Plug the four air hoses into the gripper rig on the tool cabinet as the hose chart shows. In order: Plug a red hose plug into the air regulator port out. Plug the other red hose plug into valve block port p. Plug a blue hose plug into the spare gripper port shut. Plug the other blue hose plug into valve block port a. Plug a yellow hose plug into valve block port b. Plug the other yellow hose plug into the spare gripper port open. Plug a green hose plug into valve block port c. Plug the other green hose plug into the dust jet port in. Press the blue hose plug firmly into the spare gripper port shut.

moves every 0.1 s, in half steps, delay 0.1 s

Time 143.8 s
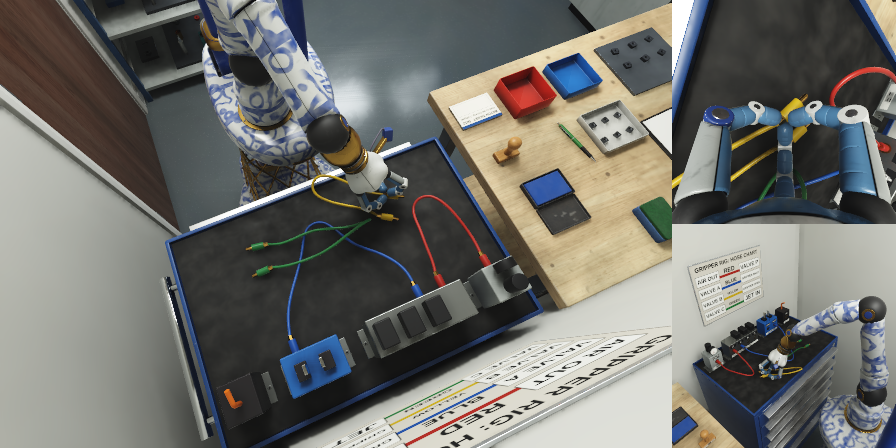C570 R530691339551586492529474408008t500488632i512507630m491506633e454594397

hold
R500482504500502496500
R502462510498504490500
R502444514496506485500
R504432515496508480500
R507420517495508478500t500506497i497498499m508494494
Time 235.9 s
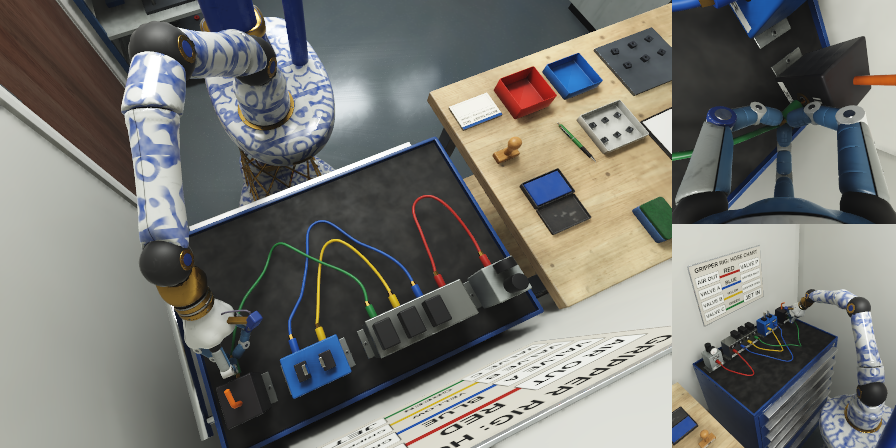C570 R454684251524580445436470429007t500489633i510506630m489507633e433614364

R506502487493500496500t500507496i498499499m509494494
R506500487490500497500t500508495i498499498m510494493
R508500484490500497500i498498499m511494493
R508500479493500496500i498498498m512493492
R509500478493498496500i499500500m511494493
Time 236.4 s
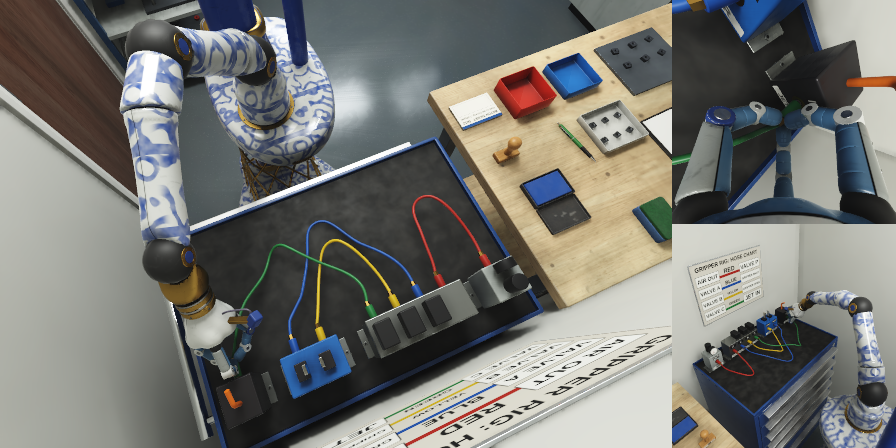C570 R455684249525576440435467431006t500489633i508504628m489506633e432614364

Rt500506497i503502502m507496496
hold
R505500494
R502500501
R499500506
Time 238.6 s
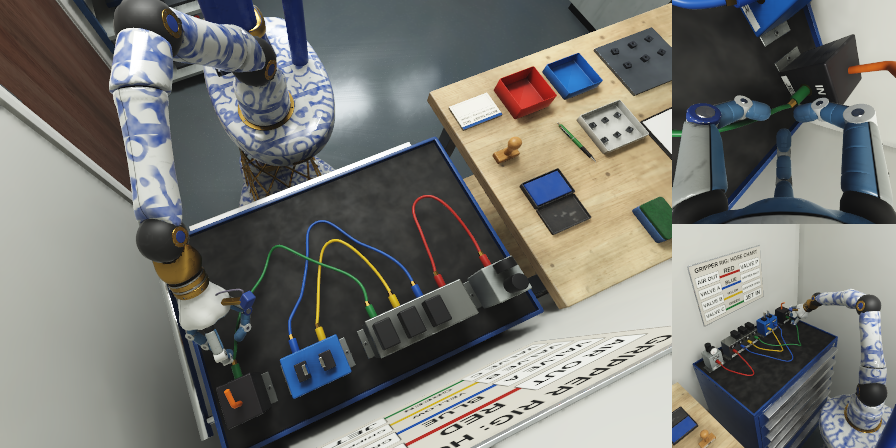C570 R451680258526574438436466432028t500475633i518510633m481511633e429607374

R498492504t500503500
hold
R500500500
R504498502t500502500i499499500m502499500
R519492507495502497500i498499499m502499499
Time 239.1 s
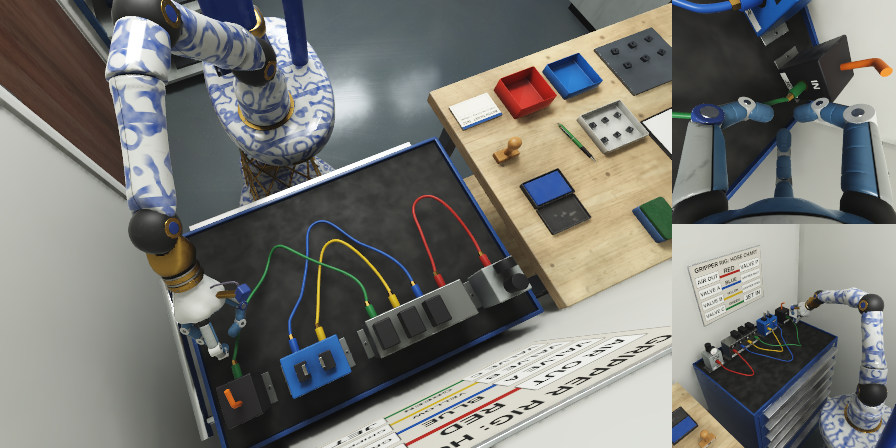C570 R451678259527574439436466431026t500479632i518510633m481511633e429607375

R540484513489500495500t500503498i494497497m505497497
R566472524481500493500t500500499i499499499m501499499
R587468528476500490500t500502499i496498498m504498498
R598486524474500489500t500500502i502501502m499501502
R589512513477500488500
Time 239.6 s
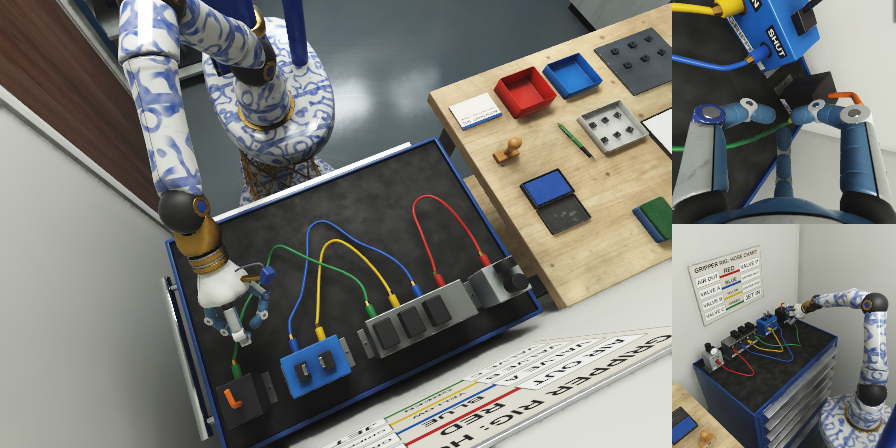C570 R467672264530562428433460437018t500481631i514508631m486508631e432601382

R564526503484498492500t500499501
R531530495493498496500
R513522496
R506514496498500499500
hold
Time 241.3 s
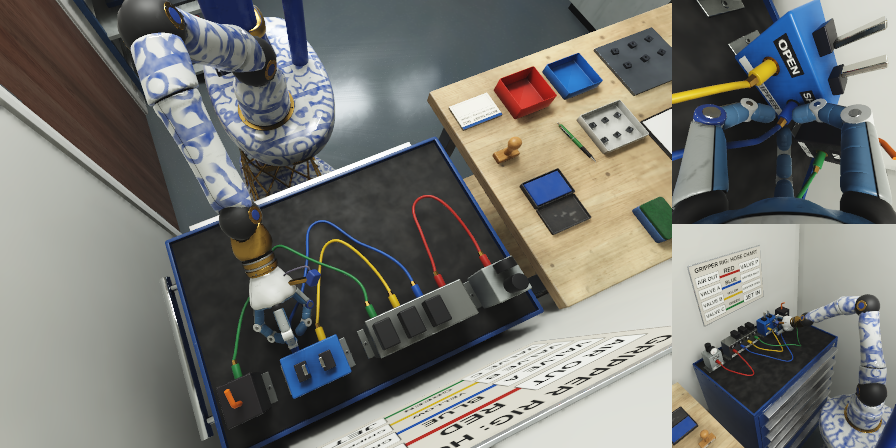C570 R481685260533553422431457442021t500481633i516509633m484509633e431608372

Rt500506500i495497500m504497500
Rm505497500
Rt500505500i495497500m505497500
Rt500504500i495497500m501500500
Rt500504500i495497500
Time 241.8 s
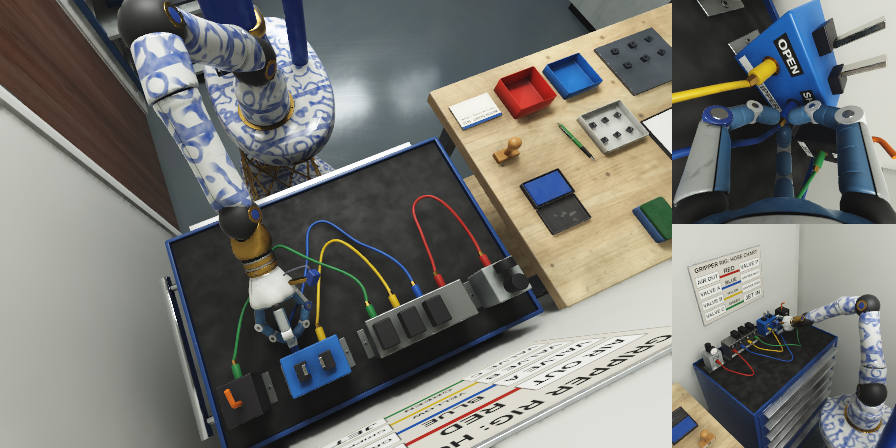C570 R481684261533553422431457442010t500487633i511506633m488507634e431608372

R503500499t500501499i497498498m504498498
Rt500503497i495497495m507496495
hold
Rm507496496
hold
Ri496497498
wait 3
R504500496
R504500491
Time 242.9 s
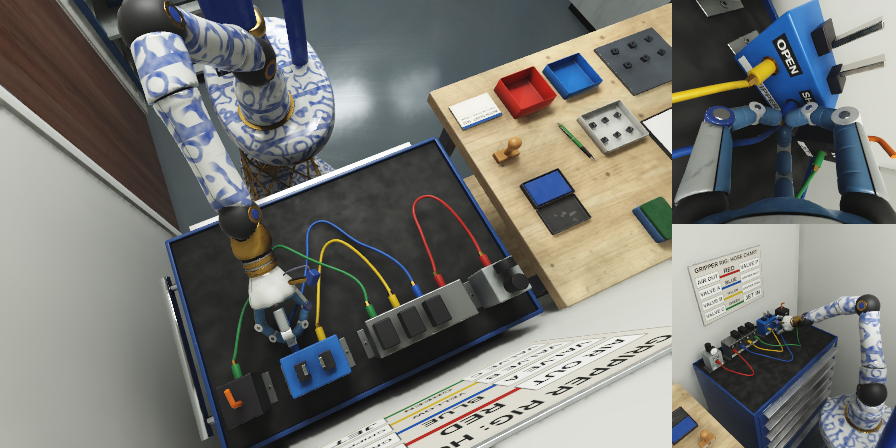C570 R481684260533553422431457442007t500488633i508505632m488507633e431608372

R506500487
R508500484
R512500481
R512500479
hold
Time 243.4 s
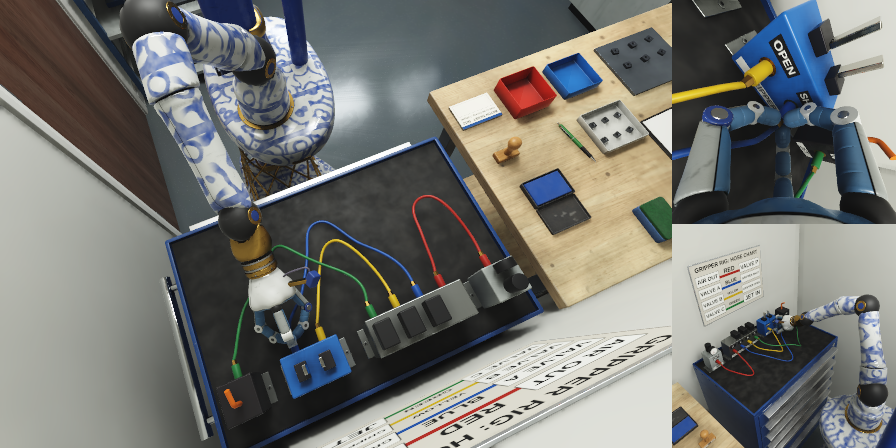C570 R481684260533553422431458441008t500487632i507504631m487506632e432608371

R509502482
R507504490
R504504497
R501504503
R502502505
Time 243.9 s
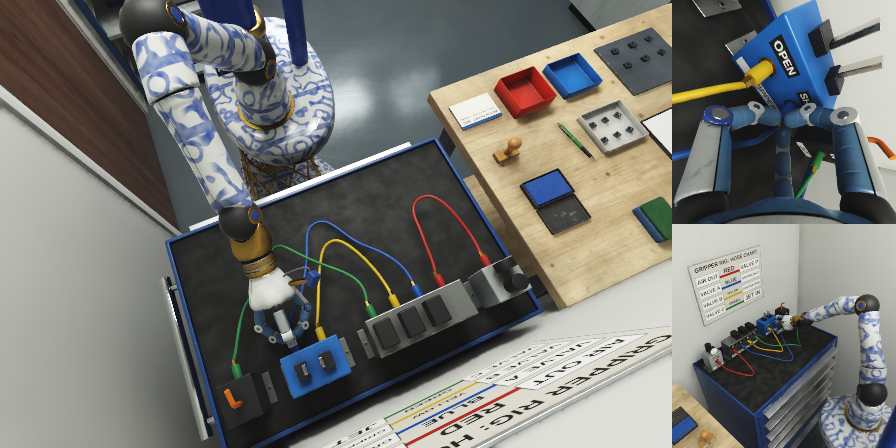C570 R481684260533553422431457442007t500488632i508505632m487507633e431608372

hold
R501502503
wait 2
Ri495497497m507495496
Rt500500499i499499498m504497497
R501500503t500495499i505503499m498501498
Rt500491500i509505500m493503499
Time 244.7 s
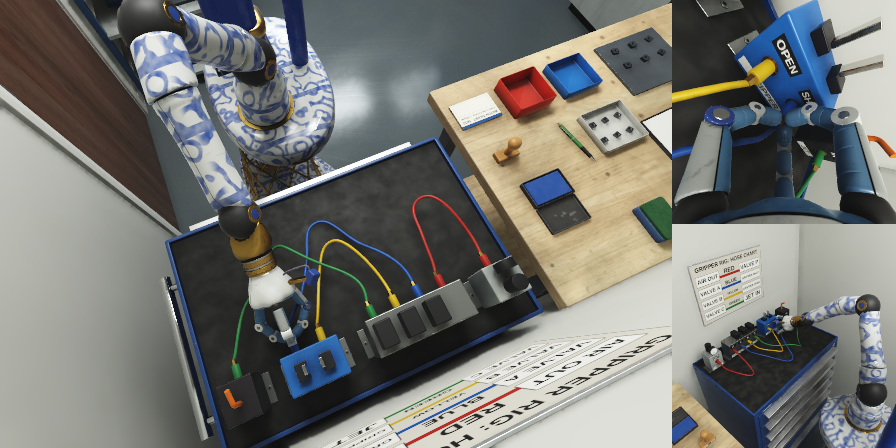C570 R481684261533553422431457442007t500488632i509505632m489507633e431608372

Rt500491501i510505501m492504500
R500500500t500495501i506504501
hold
Rm499500500
hold
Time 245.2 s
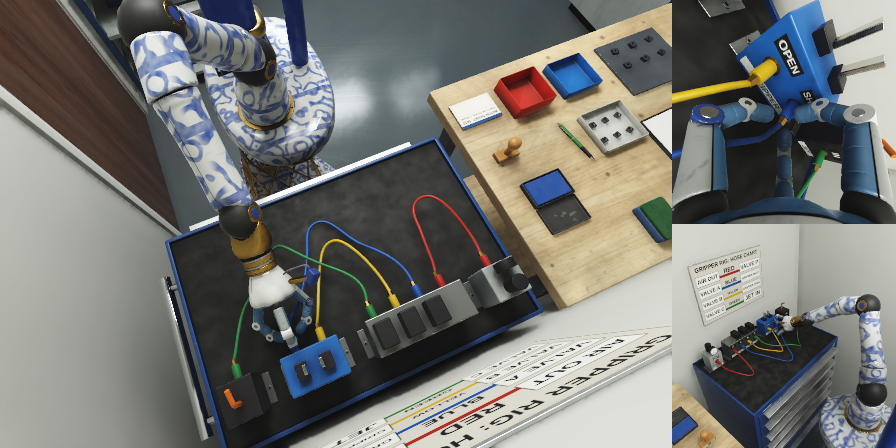C570 R481684261533553422431457442026t500479633i518511632m482511633e430608372

R497500505
R495500511
R494498517
R491496518
R492492521
R489484521
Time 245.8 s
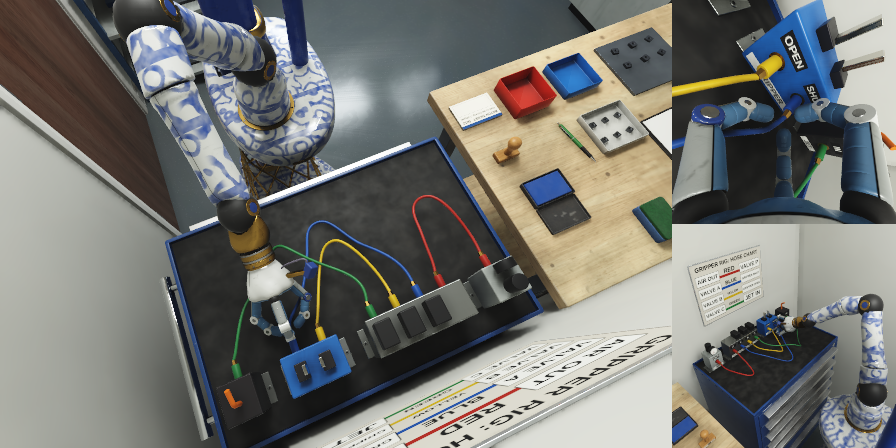C570 R480684264533553422431457442026t500479633i518511632m481510633e429607375

R491476522
R489470521
R496480513
R498492504
hold
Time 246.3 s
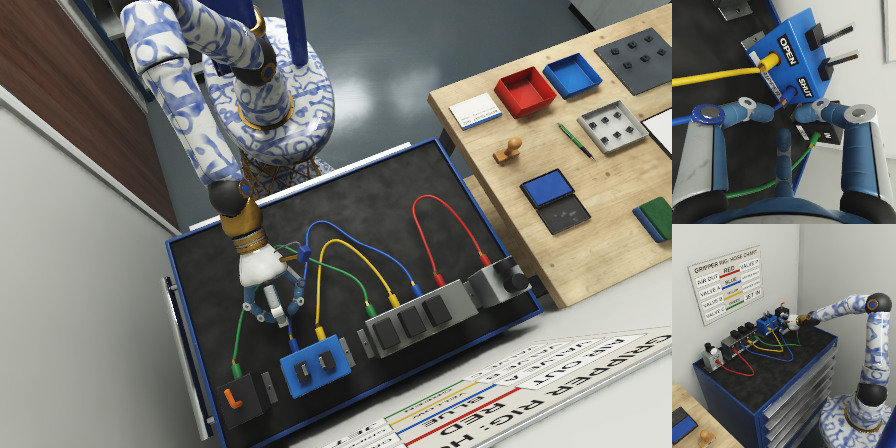C570 R477678270533553422431457442026t500479633i518511632m481510633e428603382

hold
R496478512t500497500i503501500m498501500
R490456524t500492500i508504500m493504500
R484436537t500489501i510505501m490506501
R480424544t500491501
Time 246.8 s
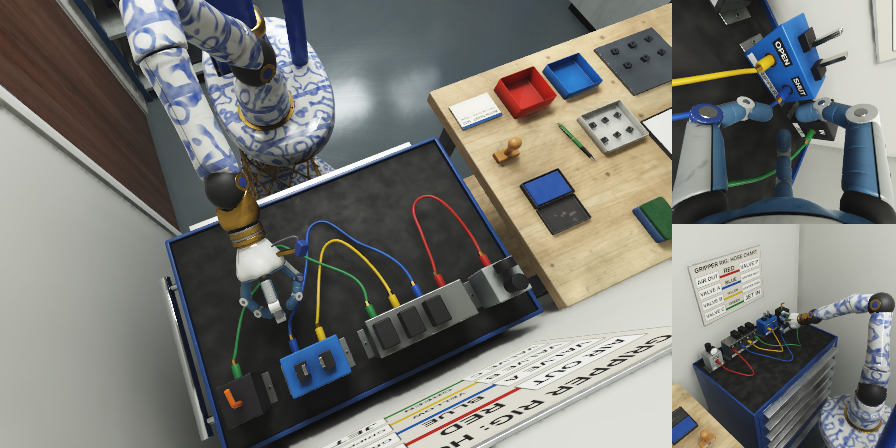C570 R476672273533553422431457442035t500474633i522513632m478512633e428599391

R476420553
R474422561
R474430561
R476442557
R479454547
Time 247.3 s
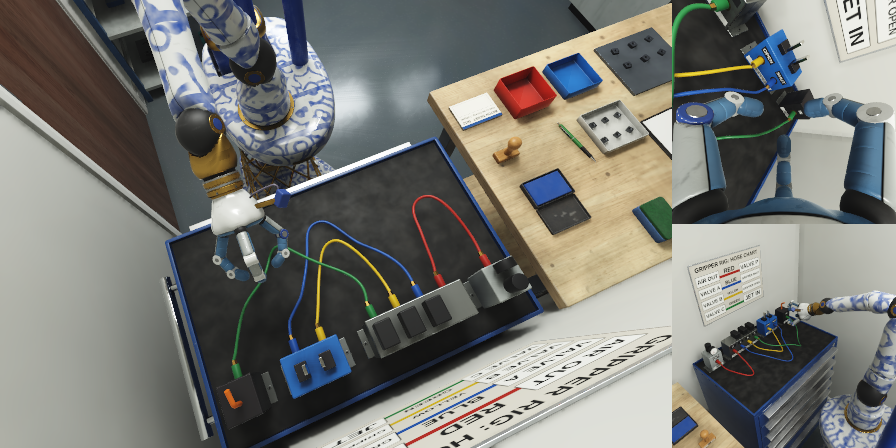C570 R469652288533553422431457442049t500467634i528516633m471516634e429593414

R485466535
R493480519
R496492507
hold
R500500500
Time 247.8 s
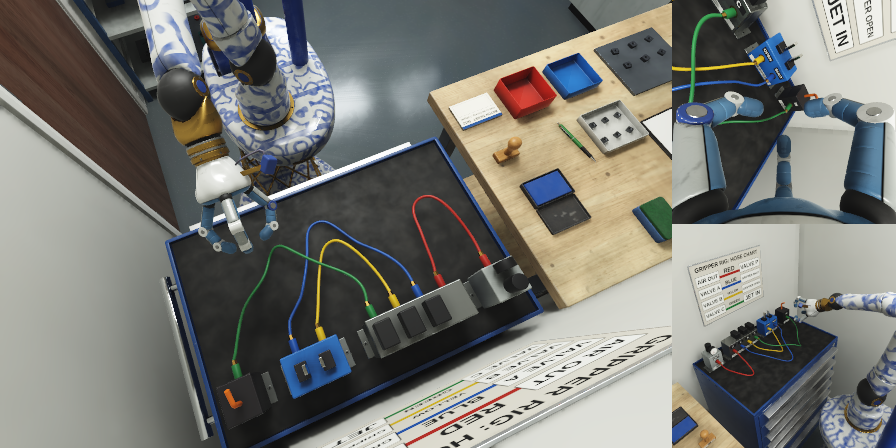C570 R466646295533553422431457442049t500467634i528516633m471516634e428593421

hold
hold
hold
hold
hold
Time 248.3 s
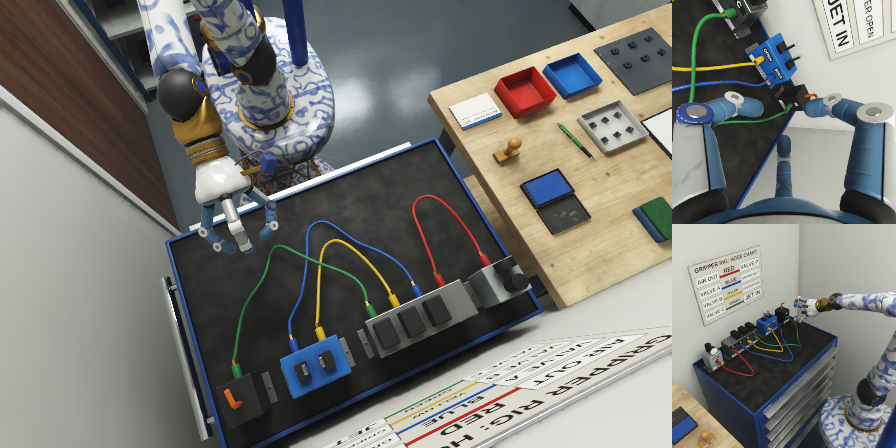C570 R466646295533553422431457441049t500467634i528516633m471516634e428593421

hold
hold
hold
hold
hold
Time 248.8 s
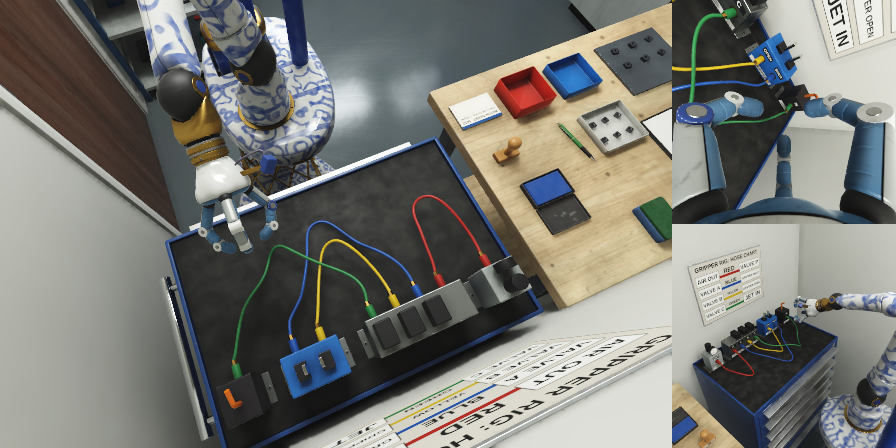C570 R466646295533553422431457441049t500467634i528516633m471516634e428593421

done
